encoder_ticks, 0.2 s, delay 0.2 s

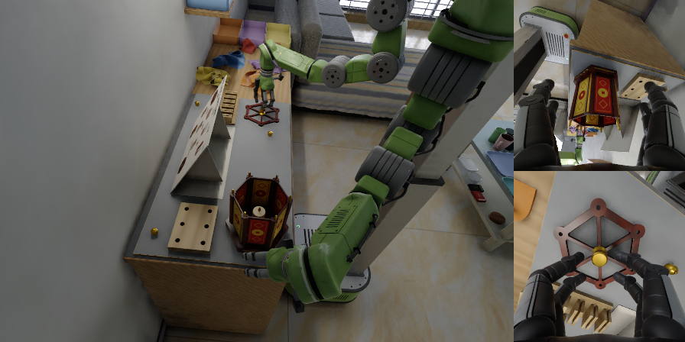R joints 33 -19 68 44 143 113 -8, 417 -417 879, 0 0 -100, -47 88 0, 42, tips 18 -29 146, 18 29 147, -18 29 147, -18 -29 147. L joints 53 -9 81 28 135 160 -102, 383 435 1006, 11 -48 -87, 97 23 0, 126, tips 18 74 147, 18 -74 147, -18 -74 147, -18 74 147. Torso joints 810. Base. Camera 475 736 1645, -4 -68 -74, -100 -3 8
2428,1829,2823,2544,3679,3332,1955,42,18,-29,146,18,29,147,-18,29,147,-18,-29,147,2648,1942,2964,2369,3583,3868,891,126,18,74,147,18,-74,147,-18,-74,147,-18,74,147,810,0,0,2048

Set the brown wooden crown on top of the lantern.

2431,1850,2770,2537,3706,3279,1975,32,18,-24,145,18,21,145,-18,21,145,-18,-21,145,2648,1942,2964,2369,3583,3868,890,126,18,74,147,18,-74,147,-18,-74,147,-18,74,147,810,0,0,2048
